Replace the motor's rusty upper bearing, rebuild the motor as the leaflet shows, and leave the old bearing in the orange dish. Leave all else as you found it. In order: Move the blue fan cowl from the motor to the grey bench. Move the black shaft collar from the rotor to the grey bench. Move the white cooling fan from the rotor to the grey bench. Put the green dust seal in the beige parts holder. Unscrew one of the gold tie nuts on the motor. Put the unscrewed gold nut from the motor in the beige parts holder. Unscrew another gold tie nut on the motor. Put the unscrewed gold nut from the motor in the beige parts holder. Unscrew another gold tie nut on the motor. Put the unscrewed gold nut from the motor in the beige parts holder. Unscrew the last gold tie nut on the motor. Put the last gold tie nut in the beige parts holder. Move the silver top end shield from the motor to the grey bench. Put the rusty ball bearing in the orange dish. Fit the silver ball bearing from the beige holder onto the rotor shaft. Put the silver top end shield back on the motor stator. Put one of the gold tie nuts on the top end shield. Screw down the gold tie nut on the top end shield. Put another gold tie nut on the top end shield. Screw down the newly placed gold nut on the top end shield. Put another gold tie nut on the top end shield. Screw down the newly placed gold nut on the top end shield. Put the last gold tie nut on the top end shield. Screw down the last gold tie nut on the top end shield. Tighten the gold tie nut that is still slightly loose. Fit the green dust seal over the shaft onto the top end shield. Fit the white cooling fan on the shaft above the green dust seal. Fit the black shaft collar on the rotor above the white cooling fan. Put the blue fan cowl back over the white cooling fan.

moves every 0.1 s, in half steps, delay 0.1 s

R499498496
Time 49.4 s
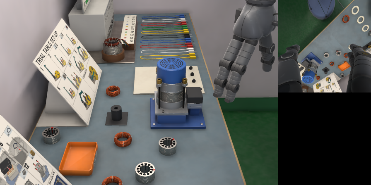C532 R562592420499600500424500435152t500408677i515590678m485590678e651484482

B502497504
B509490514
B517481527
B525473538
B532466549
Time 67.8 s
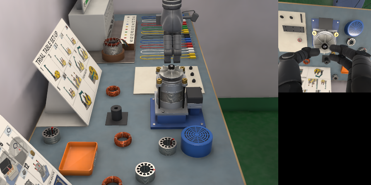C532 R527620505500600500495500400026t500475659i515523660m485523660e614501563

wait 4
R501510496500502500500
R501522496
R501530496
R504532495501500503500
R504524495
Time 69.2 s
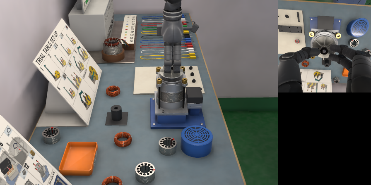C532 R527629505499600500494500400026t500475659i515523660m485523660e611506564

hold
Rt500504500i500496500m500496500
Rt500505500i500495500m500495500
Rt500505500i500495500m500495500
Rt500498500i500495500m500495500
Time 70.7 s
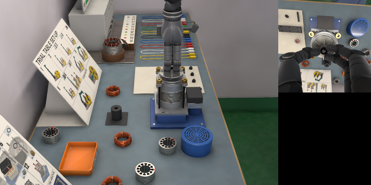C532 R527629505500600500494500400010t500478658i515513660m485510660e611506564

R501490498t500512494i500488494m500492495
R501486498t500513493i500486492m500490494
R501484496t500515492i500484491m500489493
Rt500514492i500484490
Rt500511494i500485491m500492495
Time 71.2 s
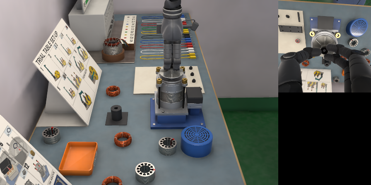C532 R527627505499600500494500400009t500480658i515514662m485509660e611505564

R501496498
hold
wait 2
R501486496t500509496i500488493m500495497
R499474496t500507497i500489494m500496498
R495462490t500505497i500490494m500498498
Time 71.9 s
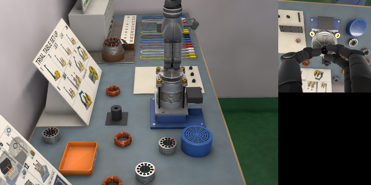C532 R527625505499600500494500400009t500479659i515514662m485509660e612504564

R488458477t500504498i500491494m500498499e495480484
R473470453m500499499e469480467
R456488429t500503499i500492495e441490456
R446510413m500501500e420502449
R445528411e416514448
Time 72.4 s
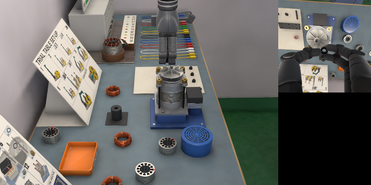C532 R519618493500600500495500400010t500479659i515514661m485509659e600499553

R454554422e419532459
R462576435i500492494e422548469
R469592446m500500501e426558476
R473600453i500491494e431564480
R474602456e435568479
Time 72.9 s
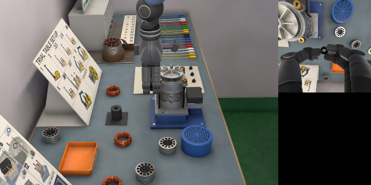C532 R507638475500600501494501400010t500479659i515514661m485509659e578511542

R476600457e436570475
R476598457e439570474
R477594459e445568474
R483584467e456564480
R490570478e468554488
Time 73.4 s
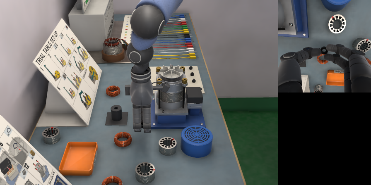C532 R499666463501600501495501400010t500479659i515514661m485509660e561528533

R495552488e478544495
R501540496e489532503
R502524501e494522504
R503514499t500502499i500493496m500502501e497516503
Re497510501
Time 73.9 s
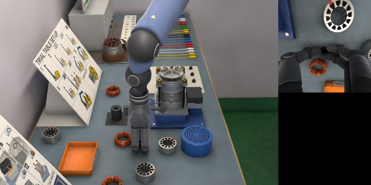C532 R498678462500600500494500400010t500479659i515514661m485509659e558535532

Rt500503499i500493496
Rm500502501
Rt500504499i500492495m500501501
Rt500503499i500494497
Rt500501500i500498499
Rt500499500i500501500m500501500
Rt500498500i500502500m500502500
Rt500496500i500504500m500504500
Rt500495500i500505500m500505500
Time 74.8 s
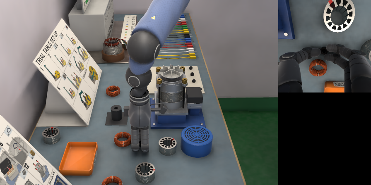C532 R498678462500600500494500400013t500477658i515515660m485510659e558535533

Rt500488500i500516500m500520501
Rt500482505i500523500m500523501
Rt500481507i500524500
Rt500484507i500514500
Rt500486506i500501500m500503500
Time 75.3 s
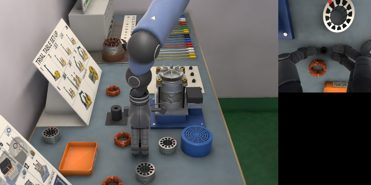C532 R498677461499600501495500400050t500463660i515539660m485533660e558535532

R501500503t500488505i500495500
R501494503498502499500t500490505
R501484503i500497500
R503468503t500497501
R509440511500498500500t500506497e525462514
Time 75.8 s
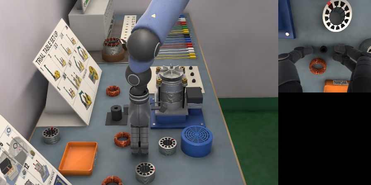C532 R498675462500600500494500400061t500451666i515535660m485534660e559533533

R516416522500496500500t500512493e539444521
R522406530500496500500t500510494e549440530
R526402538500496500500e556442535
R524402541501496498500e557444531
R526404542501496498500e562444530
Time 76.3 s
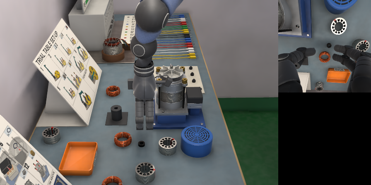C532 R504651470499600500497500400049t500463659i515535660m485534660e574515541

R528406545501494498500e564448531
R534410551501494498500e569452533
R539422561501496498500e572460536
R543434568501496498500e575470541
R546452574501494498500e574482545
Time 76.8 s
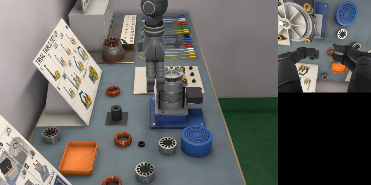C532 R513628485499600500502500400049t500464659i515535660m485534660e596502552

R548468574e569494545
R540482565501496498500e559500540
R532492550
R523496533
R513498517503498499500
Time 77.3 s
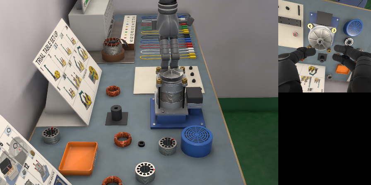C532 R524622503499600499506499400049t500464659i515535660m485534660e611502562

R506498506
hold
hold
hold
hold
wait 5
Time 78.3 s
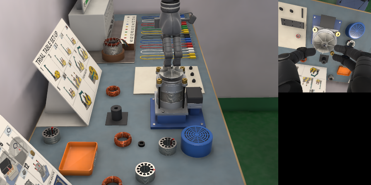C532 R525622505500600500506500400049t500464659i515535660m485534660e612501562

R501512496
R501528496
R501540496
R503544497e485524508
R503534497500502500500e488518505
R501518496
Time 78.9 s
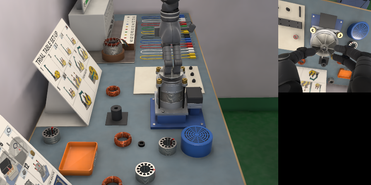C532 R525632505500600500506500400049t500464659i515535660m485534660e608506563

R501506496500500500500
Ri500499501
hold
R501502498
Rt500504501i500495501m500496501
Rt500505501
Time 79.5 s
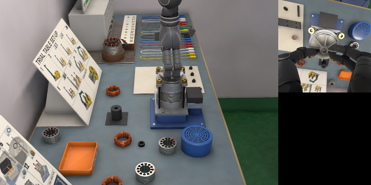C532 R525633505500600500506500400047t500464658i515534660m485534660e608507563

Rt500504500m500496500
Ri500495500m500495500
Rm500495500
Rm500495500
Ri500495500m500501500
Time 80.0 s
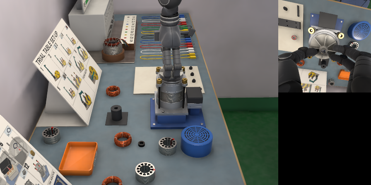C532 R525633504500600500506500400040t500467659i515531660m485528660e608507563

Ri500495500
Rt500501500
Ri500495500
hold
Ri500496501
Ri500496501
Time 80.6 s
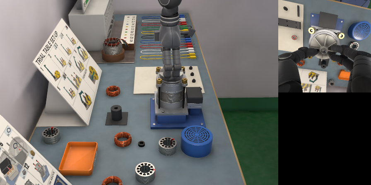C532 R525633504500600500506500400038t500467659i515525660m485529659e608507563

Ri500495501
Ri500495500
Ri500495500
Ri500495500
Ri500495500
Ri500499500
Rt500510497i500494498m500494499
Rt500519492i500487494m500487495
Rt500524488i500482491m500482492
Rt500523489
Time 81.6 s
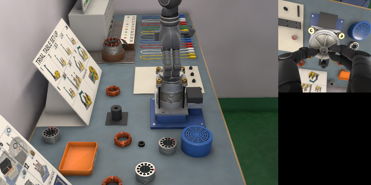C532 R525633505500600500506500400034t500470658i515523660m485528659e608507563

R501494498t500523489i500481491m500481492
R501486498
R501478496
R501468496
R501460496
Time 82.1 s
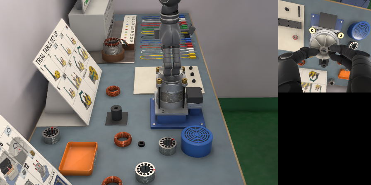C532 R525629505500600500506500400032t500471659i515523660m485529660e609505563

R498450499e514478494
R486446506500506500500e512476489
R470452515500514500500
R446474531501528498500
R423496544503540499500
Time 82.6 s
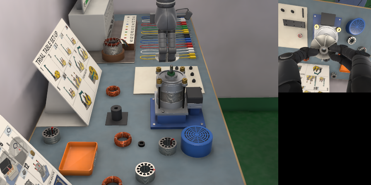C532 R518618509500600500494500400032t500471659i515522660m485529660e610501560

R416522546502546501500e447530487
R420544546502550501500e446540493
R436566536502550501500e445556501
R451584528501548503500e451566507
R459596523501546503500e455572509
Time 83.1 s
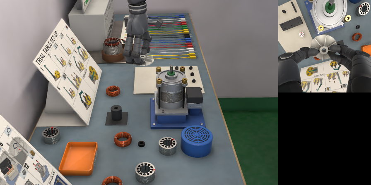C532 R498632521501600499450500413032t500471659i515522660m485529660e595513559

R460598521503546503500e453578508
R462600521503546503500e456578507
R462600521501546503500e458580505
R464592520501542503500e461576502
R469584517501538503500e465572499
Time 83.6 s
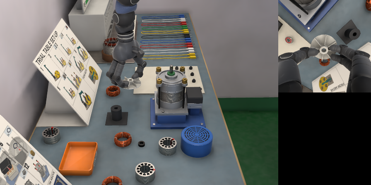C532 R487660528501600499418501442032t500471659i515522660m485529660e583532559

R478572510501528503500e473562500
R488560505501516503500e481548500
R496546499e489538503
R501534496
R503522499501500503500
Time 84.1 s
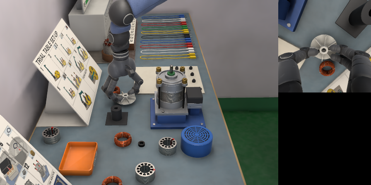C532 R483676530501600500411501455032t500471659i515522660m485529660e578543559

R501512498
R501506496
Rt500520489i500482491m500482492
Rt500522488i500481490m500480491
hold
Rt500517492i500485493m500485494
Rt500506497i500495498m500495498
Rt500499500i500501500m500501500
Rt500498500i500502500m500502500
